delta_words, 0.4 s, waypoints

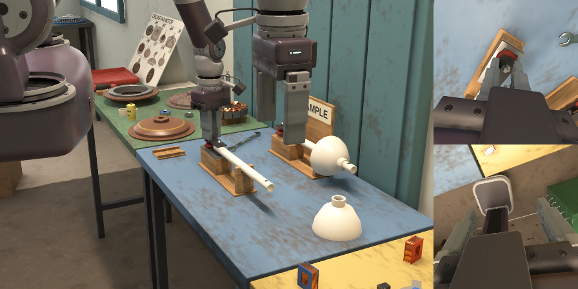R 83 235 712, 0 100 0, 27 0 -96, 94. L -24 457 1313, 0 100 0, 70 1 72, 21. Camera 1368, -1 35 94, 100 2 0

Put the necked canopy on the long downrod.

R right 0 tipaway 0 L left 20 up 87 away 6 tipaway 0
